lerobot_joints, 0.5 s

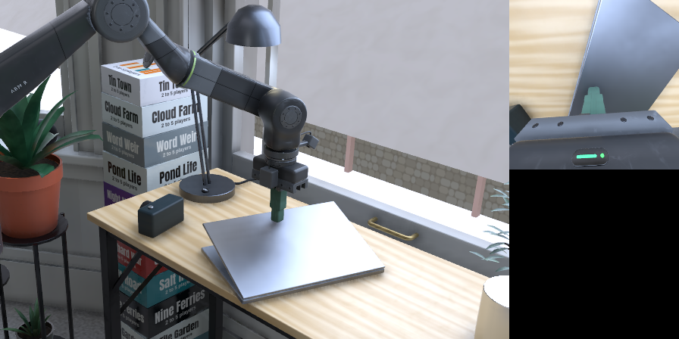R joints 69 69 46 0 65 -25, 252 -667 816, 0 0 -100, -69 -72 0, 0. Torso joints 455. Camera -1026 -560 1439, 93 -4 -38, -3 -100 3
{"j1.pos": 68.5, "j2.pos": 68.8, "j3.pos": 45.9, "j4.pos": 0.0, "j5.pos": 65.4, "j6.pos": -24.7, "grip.pos": 0, "t1.pos": 455.0}

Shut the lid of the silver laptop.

{"j1.pos": 67.9, "j2.pos": 71.7, "j3.pos": 45.9, "j4.pos": 0.1, "j5.pos": 62.3, "j6.pos": -24.2, "grip.pos": 0, "t1.pos": 455.0}
